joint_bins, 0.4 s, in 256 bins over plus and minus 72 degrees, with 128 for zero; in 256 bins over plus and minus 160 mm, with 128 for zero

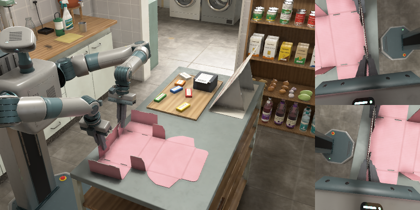R joints 126 31 -122 121 -64 53 -17, 493 -80 52, -1 23 -97, 100 2 0, 8. L joints 100 41 -88 124 -78 79 -3, 486 104 52, 1 -24 -97, -100 -5 0, 7. Torso joints 586. Base. Camera 1211 -1043 992, -35 77 -52, 91 41 -1

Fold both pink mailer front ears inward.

122 126 129 112 132 133 115 0 126 124 128 112 128 130 115 2 128 128 128 128
